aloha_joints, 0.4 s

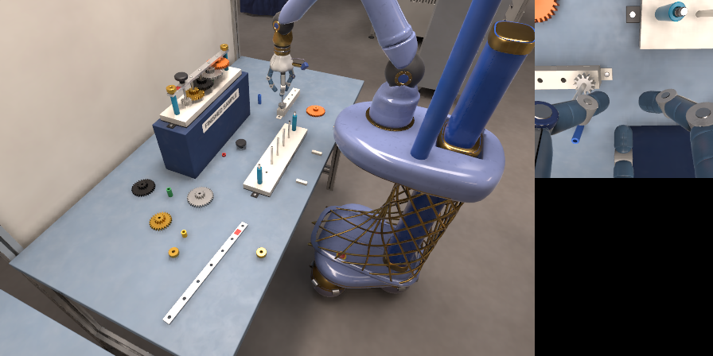R joints -7 29 -15 112 12 42 -77, 484 -35 157, 0 1 -100, 46 89 1, 31, tips 0 -24 146, 20 12 146, -21 11 146. Torso joints 589. Base. Camera 14 1005 822, 32 -62 -71, -89 -45 0
[-0.125, 0.498, -0.262, 1.950, 0.206, 0.725, -1.350, 0.22, 0.000, -0.024, 0.146, 0.020, 0.012, 0.146, -0.021, 0.011, 0.146, 0.589, 0.000, 0.000, 0.000]

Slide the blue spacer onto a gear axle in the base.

[0.013, 0.741, -0.234, 1.567, 0.223, 0.858, -1.422, 0.22, 0.000, -0.023, 0.146, 0.020, 0.012, 0.146, -0.020, 0.011, 0.147, 0.589, 0.000, 0.000, 0.000]
